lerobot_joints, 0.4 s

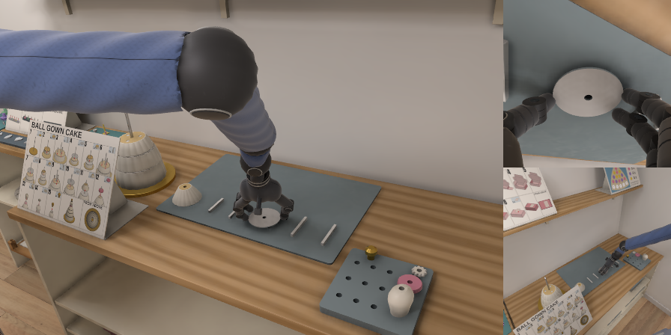R joints 86 68 -123 97 -28 -5 5, 755 -521 32, 38 21 -90, -36 93 6, 84, tips 0 -55 176, 15 56 178, -15 47 178. Torso joints 905. Base. Camera -150 -1113 788, 72 49 -49, 52 -85 -10
{"j1.pos": 86.3, "j2.pos": 67.8, "j3.pos": -123.4, "j4.pos": 96.8, "j5.pos": -27.6, "j6.pos": -4.9, "j7.pos": 4.8, "grip.pos": 55, "thumb_x.pos": 0.0, "thumb_y.pos": -55.0, "thumb_z.pos": 176.5, "index_x.pos": 15.2, "index_y.pos": 55.9, "index_z.pos": 177.9, "middle_x.pos": -15.2, "middle_y.pos": 46.7, "middle_z.pos": 177.8, "t1.pos": 905.1, "forward.pos": 0.0, "left.pos": 0.0, "turn_left.pos": 0.0}

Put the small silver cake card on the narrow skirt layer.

{"j1.pos": 87.5, "j2.pos": 68.8, "j3.pos": -122.6, "j4.pos": 97.9, "j5.pos": -29.5, "j6.pos": -4.7, "j7.pos": 5.0, "grip.pos": 45, "thumb_x.pos": 0.0, "thumb_y.pos": -52.7, "thumb_z.pos": 176.9, "index_x.pos": 15.2, "index_y.pos": 50.7, "index_z.pos": 177.8, "middle_x.pos": -15.2, "middle_y.pos": 47.3, "middle_z.pos": 177.9, "t1.pos": 905.1, "forward.pos": 0.0, "left.pos": 0.0, "turn_left.pos": 0.0}
